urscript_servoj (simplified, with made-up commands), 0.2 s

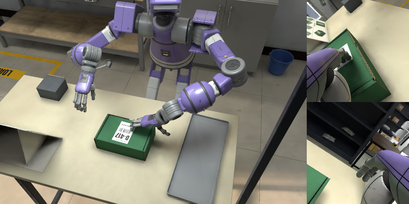R joints 64 52 -20 131 40 -92 44, 511 -239 997, 20 1 -98, 98 -2 20, 76, tips 15 1 124, 21 92 125, 4 92 125, -13 92 122. L joints 126 37 -114 95 122 -42 -53, 503 49 874, 5 2 -100, 4 100 2, 96, tips 15 36 107, 21 -131 107, 5 -133 106, -12 -131 105. Torso joints 391. Base. Camera 1225 286 1916, -64 -20 -74, -28 96 -2
right: servoj([1.1220, 0.9149, -0.3405, 2.2886, 0.6972, -1.6022, 0.7606])
right: rq_move(53)
right: set_thumb([0.015, 0.001, 0.124])
right: set_index([0.021, 0.092, 0.125])
right: set_middle([0.004, 0.092, 0.125])
right: set_ring([-0.013, 0.092, 0.122])
left: servoj([2.1936, 0.6380, -1.9908, 1.6519, 2.1249, -0.7268, -0.9323])
left: rq_move(0)
left: set_thumb([0.015, 0.036, 0.107])
left: set_index([0.021, -0.131, 0.107])
left: set_middle([0.005, -0.133, 0.106])
left: set_ring([-0.012, -0.131, 0.105])
set_torso([0.391])
set_base([0.000, 0.000, 0.0000])

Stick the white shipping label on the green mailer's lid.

right: servoj([1.1239, 0.9141, -0.3413, 2.2858, 0.6974, -1.6016, 0.7591])
right: set_ring([-0.013, 0.093, 0.122])
left: servoj([2.1901, 0.6262, -1.9998, 1.6388, 2.1164, -0.7329, -0.9280])
left: rq_move(1)
left: set_index([0.021, -0.130, 0.108])
left: set_middle([0.005, -0.130, 0.109])
left: set_ring([-0.013, -0.130, 0.105])
set_base([0.000, 0.000, 0.0002])
